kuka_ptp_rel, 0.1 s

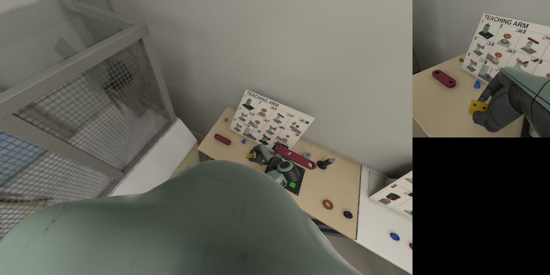R joints 45 1 108 42 -94 -27, 471 -158 96, 0 42 -91, 100 -1 0, 7, tips 19 39 148, 21 75 150, 8 54 76, -13 51 67. Torso joints 769. Base. Head 16 60. Camera 94 18 873, 48 13 -87, 27 -96 0

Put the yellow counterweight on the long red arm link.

PTP_REL {A1 -0.05, A2 -0.92, A3 2.21, A4 -1.48, A5 1.41, A6 3.77}
GRIP(0.0)
